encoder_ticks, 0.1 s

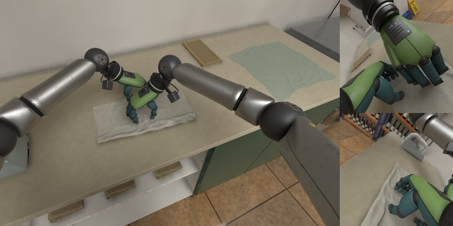R joints 68 9 -74 69 96 -70 -55, 530 99 33, 0 0 -100, -29 96 0, 43, tips 16 18 124, 21 75 125, 4 75 125, -13 76 121, -27 78 109. L joints 63 33 -63 73 90 -66 -44, 627 131 33, 0 0 -100, -30 96 0, 42, tips 15 -19 124, 21 -76 125, 4 -75 125, -12 -76 121, -28 -78 109. Camera 127 0 547, 64 0 -77, 1 -100 0
2826,2152,1205,2832,3136,1249,1422,43,16,18,124,21,75,125,4,75,125,-13,76,121,-27,78,109,2768,2423,1337,2873,3071,1293,1549,42,15,-19,124,21,-76,125,4,-75,125,-12,-76,121,-28,-78,109

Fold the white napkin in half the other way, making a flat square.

2820,2152,1204,2829,3132,1254,1419,43,15,18,124,21,75,125,4,75,125,-13,76,121,-27,78,109,2764,2416,1335,2866,3069,1298,1542,42,15,-18,125,20,-76,125,4,-75,125,-12,-76,121,-28,-77,109
